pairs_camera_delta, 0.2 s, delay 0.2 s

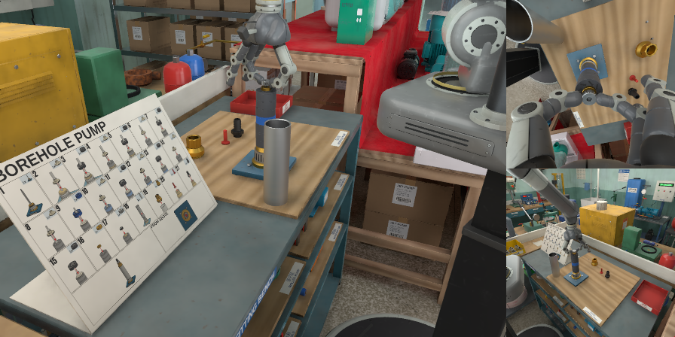R 32 -214 1035, -2 88 48, -74 -33 58, 20, tips 0 -25 158, 30 96 176, 0 18 159, -30 96 176. Base. Camera 546, 0 -88 -47

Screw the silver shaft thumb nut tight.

position x=+0 y=+0 z=+0 rotation rx=-0.1 ry=+40.2 rz=+21.2 grip=-15 thumb thumb_x=+0 thumb_y=+7 thumb_z=-3 index index_x=+0 index_y=-2 index_z=+1 middle middle_x=+0 middle_y=-10 middle_z=-5 ring ring_x=+0 ring_y=-1 ring_z=+0 | base forward=+0 left=+0 turn_left=+0.0
